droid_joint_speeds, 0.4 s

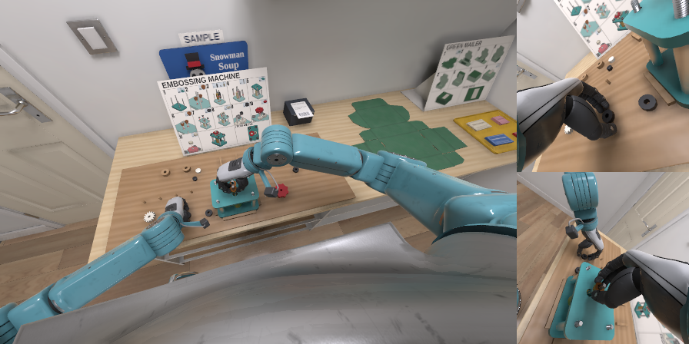R joints 46 30 -64 119 49 -67 5, 360 -3 154, 1 4 -100, 36 93 4, 13, tips 15 33 124, 24 61 125, 7 62 125. L joints 21 41 -65 120 -8 -82 84, 365 183 26, 5 1 -100, -97 -24 -5, 33, tips 15 -23 124, 23 -71 126, 6 -71 125. Torso joints 381. Base. Camera 112 -17 623, 52 -13 -85, -24 -97 0

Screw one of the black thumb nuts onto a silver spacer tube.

[-0.07, -0.01, -0.04, -0.07, -0.07, 0.09, -0.04, 1.00, 0.000, 0.000, 0.000, 0.000, 0.003, 0.002, 0.000, 0.000, 0.000, 0.00, 0.00, 0.00, 0.00, 0.00, 0.00, 0.00, 0.66, 0.000, 0.000, 0.000, 0.000, 0.000, 0.000, 0.000, 0.000, 0.000, 0.000, 0.000, 0.000, 0.000]
